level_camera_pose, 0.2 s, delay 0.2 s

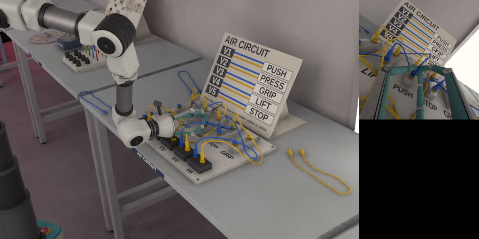R 29 830 1530, 84 13 53, 54 -7 -84, 4, tips 0 -13 198, 6 4 197, -2 5 197. Base. Camera 902, -3 48 88, 100 7 0
R507707632584513553554493416004t500500500i500500500m500500500 B500500500

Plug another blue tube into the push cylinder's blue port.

R507710632584513553554493416029t500526489i472483484m526481484
